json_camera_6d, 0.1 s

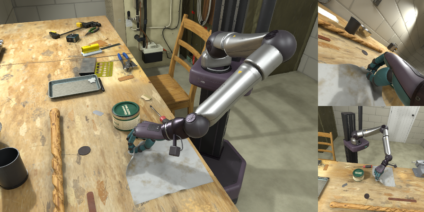R -80 147 841, -42 67 61, -87 -49 -6, 0, tips 16 44 123, 24 55 125, 6 54 124, -10 43 56, -22 42 51. Camera 1439, 1 -82 -57
{"arm": {"position": [-0.080, 0.147, 0.841], "rotation": [-0.260, 0.553, -0.791, -0.867, -0.494, -0.061], "gripper": 0.000, "thumb": [0.016, 0.044, 0.123], "index": [0.024, 0.055, 0.125], "middle": [0.006, 0.054, 0.124], "ring": [-0.010, 0.043, 0.056], "little": [-0.022, 0.042, 0.051]}}

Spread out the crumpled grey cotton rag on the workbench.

{"arm": {"position": [-0.086, 0.156, 0.846], "rotation": [-0.261, 0.556, -0.789, -0.849, -0.522, -0.087], "gripper": 0.000, "thumb": [0.017, 0.056, 0.118], "index": [0.022, 0.048, 0.122], "middle": [0.006, 0.048, 0.121], "ring": [-0.011, 0.043, 0.056], "little": [-0.022, 0.042, 0.051]}}
